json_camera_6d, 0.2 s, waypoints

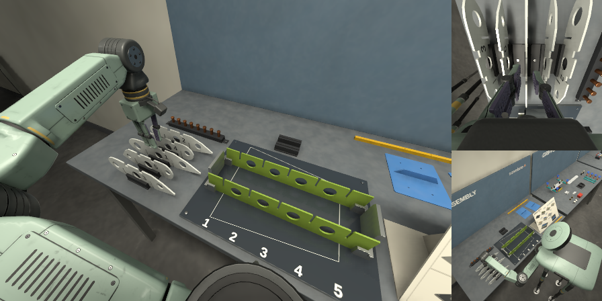R -234 -37 559, 1 73 68, 45 -61 65, 23. Base. Head 15 43. Camera 458, 0 -73 -69
{"arm": {"position": [-0.234, -0.037, 0.559], "rotation": [-0.894, -0.301, 0.331, 0.447, -0.611, 0.654], "gripper": 0.023}, "base": [0.000, 0.000, 0.000], "head": [0.265, 0.756]}

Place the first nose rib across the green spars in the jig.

{"arm": {"position": [-0.237, -0.036, 0.562], "rotation": [-0.895, -0.305, 0.326, 0.446, -0.611, 0.654], "gripper": 0.023}, "base": [0.000, 0.000, 0.000], "head": [0.265, 0.756]}
